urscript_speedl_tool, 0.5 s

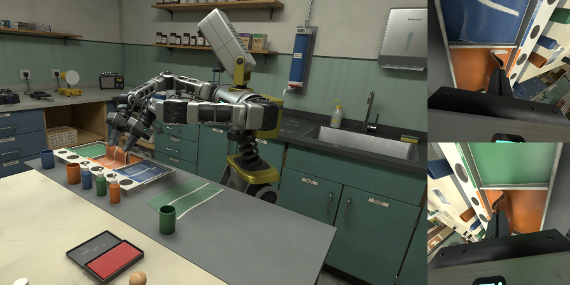R -406 393 1084, -17 80 -57, 46 58 68, 3. L -328 392 1031, -47 80 -37, -46 -58 -68, 2. Base. Camera 466, 2 31 95, 100 -7 0

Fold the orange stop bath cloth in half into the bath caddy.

speedl(in_tool([0.001, 0.067, 0.008, 0.15, 0.02, -0.03]), a=5) # right
rq_move(255) # right
speedl(in_tool([0.002, -0.068, 0.010, -0.15, -0.01, 0.02]), a=5) # left
rq_move(255) # left
set_base([0.000, 0.000, 0.000])
